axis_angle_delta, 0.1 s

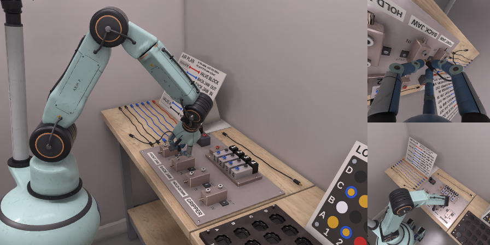R 375 -84 99, 10 54 -84, 13 83 55, 16, tips 0 -19 147, 13 8 148, -12 8 150. Camera -279 -1015 755, 53 73 -44, 81 -59 -2

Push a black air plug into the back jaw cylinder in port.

position: -0.2 0.7 0.1; rotation: 1.00 -0.04 0.00 7.1; gripper: 0.2; thumb: 0.0 -0.1 0.0; index: -0.4 -0.1 -0.1; middle: 0.5 -0.1 -0.2
